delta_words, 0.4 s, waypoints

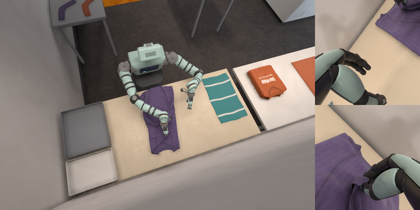R 111 1379 223, 2 99 -15, 12 -15 -98, 0, tips 12 39 102, 18 48 105, 4 43 103. L 314 1287 474, 0 100 0, -13 0 99, 53, tips 13 -6 104, 18 -72 105, 3 -72 105. Base. Camera 1430, 2 94 34, 100 -3 0

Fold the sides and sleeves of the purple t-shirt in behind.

R left 21 down 1 tipaway 1 open 1t503513494i499487495m500498499 L right 0 open 1t500500500i500500500m500500500 B500500500
